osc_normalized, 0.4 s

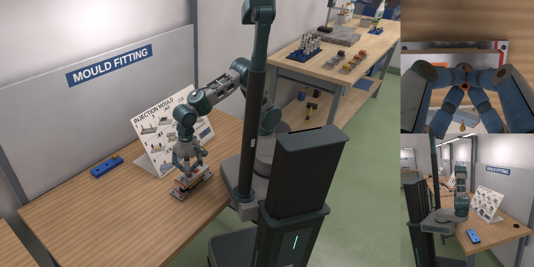R 110 348 964, 0 -1 -100, 21 98 -1, 11, tips 0 -16 156, 12 0 157, 0 14 156, -19 0 157. Base. Camera -793 530 1819, 78 -21 -59, -26 -97 -1

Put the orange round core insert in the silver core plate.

[-0.010, -0.018, -0.014, 0.030, 0.006, -0.001, 1.00, 0.000, 0.000, 0.000, 0.000, 0.000, 0.000, 0.000, 0.000, 0.000, 0.000, 0.000, 0.000, 0.000, 0.000, 0.000]
